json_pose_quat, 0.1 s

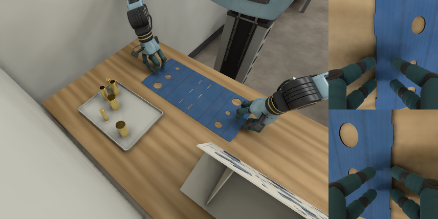R 395 -191 20, 1 34 -94, -3 -94 -34, 19, tips 19 -18 131, 19 17 131, -19 17 131, -19 -18 131. L 407 240 20, -1 -34 -94, -2 -94 34, 20, tips 19 18 131, 19 -18 131, -19 -18 131, -19 18 131. Base. Camera 840 243 594, -41 -38 -83, -63 77 -3
{"right": {"position": [0.395, -0.191, 0.020], "rotation": [0.175, -0.984, 0.015, -0.001], "gripper": 0.019, "thumb": [0.019, -0.018, 0.131], "index": [0.019, 0.017, 0.131], "middle": [-0.019, 0.017, 0.131], "ring": [-0.019, -0.018, 0.131]}, "left": {"position": [0.407, 0.240, 0.020], "rotation": [0.173, 0.985, -0.012, -0.001], "gripper": 0.020, "thumb": [0.019, 0.018, 0.131], "index": [0.019, -0.018, 0.131], "middle": [-0.019, -0.018, 0.131], "ring": [-0.019, 0.018, 0.131]}, "base": [0.000, 0.000, 0.000]}

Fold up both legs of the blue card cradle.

{"right": {"position": [0.394, -0.184, 0.018], "rotation": [0.174, -0.985, 0.014, 0.000], "index": [0.019, 0.018, 0.131]}, "left": {"position": [0.405, 0.232, 0.019]}}
